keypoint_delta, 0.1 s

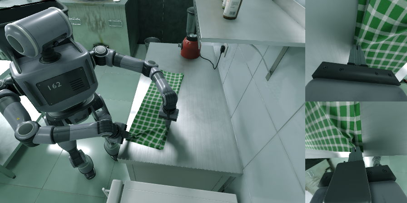R -138 778 489, 31 88 36, -22 43 -87, 2. L 79 779 566, 1 100 0, -95 1 32, 2. Camera 1704, -1 72 69, 100 1 0

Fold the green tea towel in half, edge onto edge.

R499499499500502496502498504 L500500500504500498496500501
